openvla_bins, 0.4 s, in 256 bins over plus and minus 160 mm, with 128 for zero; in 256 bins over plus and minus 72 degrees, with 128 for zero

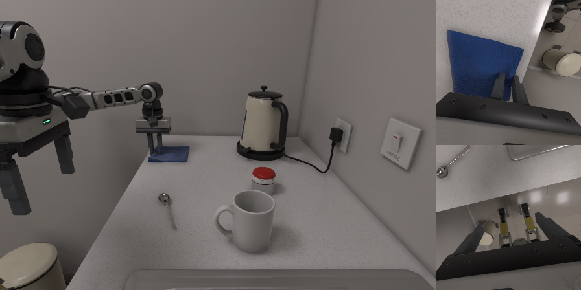R -278 64 403, -2 93 37, 2 37 -93, 110. L -221 21 885, -2 93 37, -100 -1 -2, 17. Camera 1275, 2 -93 -37

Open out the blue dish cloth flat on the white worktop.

128 128 128 128 128 128 255 128 128 128 128 128 128 20
